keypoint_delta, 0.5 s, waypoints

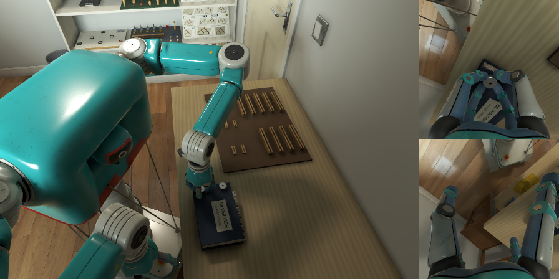R -152 649 189, -1 100 -1, 99 2 16, 126, tips 0 -72 123, 95 0 110, 0 72 123, -95 0 110. L -32 731 452, -1 100 0, 8 1 100, 23, tips 0 19 123, 12 0 124, 0 -17 124, -18 0 124. Base. Camera 1549, 0 74 67, 100 0 0

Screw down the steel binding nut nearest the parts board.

R500500500t500501500i501500499m500499500r498500498 L500502500502500477503500522t500475485i466500473m500532477r535500475 B500500500
